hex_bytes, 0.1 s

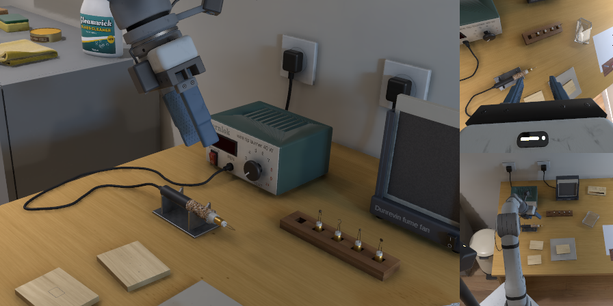R -32 288 690, 42 89 -19, 39 -36 -85, 54. Camera 439, 1 41 91, 100 -3 0

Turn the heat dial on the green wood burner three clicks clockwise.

88970A8397CC8527808F6
